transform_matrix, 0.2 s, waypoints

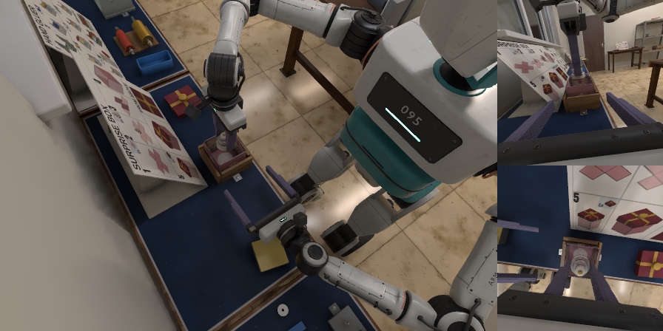R 437 -269 131, 0 0 -100, 0 -100 0, 46. L 438 -137 85, 1 -98 -21, -100 -1 0, 128. Camera 640 96 806, -28 -35 -89, -84 55 5
right matrix: 1.000 0.003 0.001 0.437 0.003 -1.000 0.000 -0.269 0.001 0.000 -1.000 0.131; gripper: 0.046
left matrix: 0.003 -1.000 0.009 0.438 -0.210 -0.009 -0.978 -0.137 0.978 0.001 -0.210 0.085; gripper: 0.128

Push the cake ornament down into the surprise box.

right matrix: 1.000 0.003 0.002 0.438 0.003 -1.000 0.000 -0.269 0.002 0.000 -1.000 0.126; gripper: 0.043
